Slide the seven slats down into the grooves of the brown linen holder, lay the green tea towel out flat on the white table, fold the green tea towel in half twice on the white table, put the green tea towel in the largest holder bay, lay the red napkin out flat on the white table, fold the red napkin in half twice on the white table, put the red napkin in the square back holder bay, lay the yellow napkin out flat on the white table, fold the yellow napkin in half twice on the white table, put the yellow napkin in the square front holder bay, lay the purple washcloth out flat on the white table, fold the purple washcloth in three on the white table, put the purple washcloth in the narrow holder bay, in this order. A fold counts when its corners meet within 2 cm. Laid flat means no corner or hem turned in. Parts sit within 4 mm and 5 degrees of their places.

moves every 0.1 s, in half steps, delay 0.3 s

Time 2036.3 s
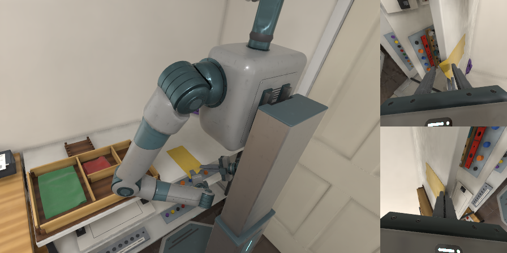C534 R541713465418544537530587461003e628640505 L530716450486546588469414540051e461653380

L492500511
hold
hold
hold
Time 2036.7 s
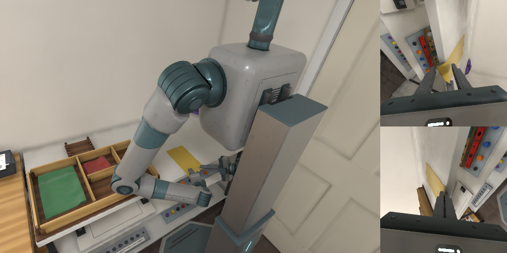C534 R541713465418544537530587461003e628640505 L528717453486545588470413540051e460652381

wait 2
L498500499500500500503
hold
L498500499500500500494
L497498500
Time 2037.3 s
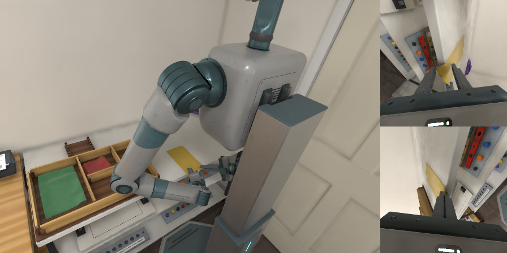C534 R541713465418544537530587461003e628640505 L527717454486545588470413540051e460652381

L497496500
L498494503500500500497
L499494502500500500493
L500494500
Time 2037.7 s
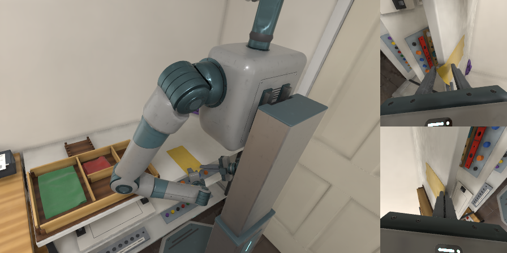C534 R541713465418544537530587461003e628640505 L527717455486545588470413540048e460652382

L501494496500500500495
L502494494
L502492494500500500495
L502492494
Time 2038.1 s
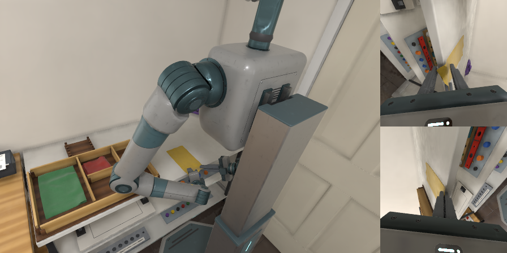C534 R541713465418544537530587461003e628640505 L526716455486545588470413540041e459652382

L502492494501500498496
L504494495
L504494495500500500496
L504494495
